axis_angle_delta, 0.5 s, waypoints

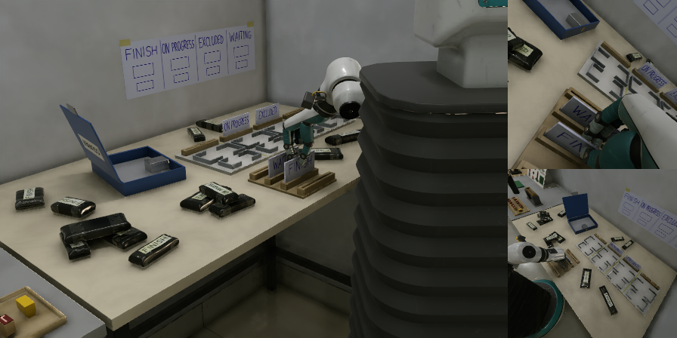R 241 -306 61, 0 0 -100, 77 -64 1, 0, tips 15 40 124, 24 53 125, 6 53 125, -10 40 65, -21 39 58. Base. Camera 293 804 476, 4 -93 -37, -100 -4 -3

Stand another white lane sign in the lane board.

position: 0.2 -0.2 2.7; gripper: 0.1; thumb: 0.2 1.9 -0.8; index: -0.2 -0.9 -0.4; middle: -0.1 -1.0 -0.5; ring: 0.0 0.0 -0.6; little: 0.1 0.1 -0.5
base: 0.0 0.0 0.0
